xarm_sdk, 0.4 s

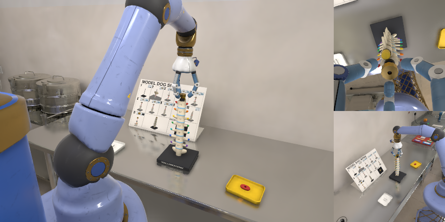R 525 -180 307, 0 0 -100, -89 -46 0, 42, tips 0 -29 146, 25 14 146, -25 14 146. Base. Camera -270 -190 525, 93 8 -35, 10 -99 4
arm.set_servo_cartesian([524.8, -180.0, 307.0, -179.9, 0.0, -62.4])
arm.set_gripper_position(249)
arm.move_thumb(0.0, -28.8, 146.2)
arm.move_index(25.3, 14.4, 146.1)
arm.move_middle(-24.9, 14.1, 146.2)
base.move(0.0, 0.0, 0.0)

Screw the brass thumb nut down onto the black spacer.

arm.set_servo_cartesian([525.8, -180.7, 308.4, -179.9, 0.1, -25.4])
arm.set_gripper_position(251)
arm.move_thumb(0.0, -28.9, 146.2)
arm.move_index(25.4, 14.5, 146.1)
arm.move_middle(-25.1, 14.3, 146.1)
